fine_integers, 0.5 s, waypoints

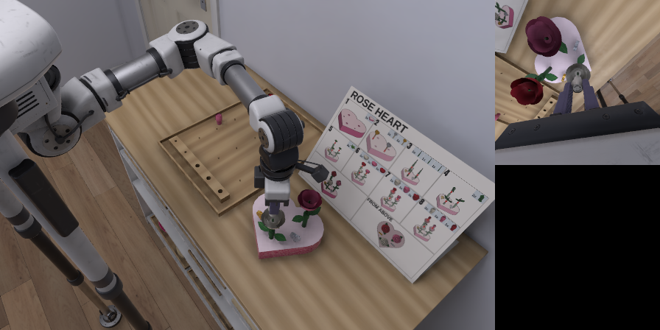R 420 -440 187, 0 0 -100, -86 -52 0, 20. Base. Camera 3 -637 858, 55 35 -76, 54 -84 0
41979,-43995,18722,27355,-15422,-3,2003,0,0,0

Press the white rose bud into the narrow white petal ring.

41947,-44102,17161,27353,-15425,9,0,-26,-15,0
